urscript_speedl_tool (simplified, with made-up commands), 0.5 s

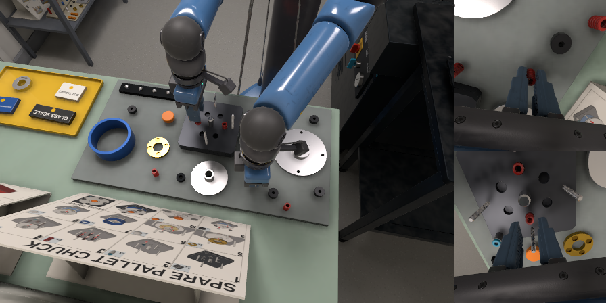R -86 574 409, 0 100 -1, -20 -1 -98, 24. L 53 619 245, 0 100 0, -2 0 -100, 13. Base. Camera 659, -1 89 46, 100 1 0

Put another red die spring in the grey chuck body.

right: speedl(in_tool([-0.046, 0.073, -0.066, 0.01, 0.01, -0.87]), a=5)
right: rq_move(168)
left: speedl(in_tool([-0.069, -0.088, -0.045, 0.00, 0.01, -0.18]), a=5)
left: rq_move(255)
set_base([0.000, 0.000, 0.000])
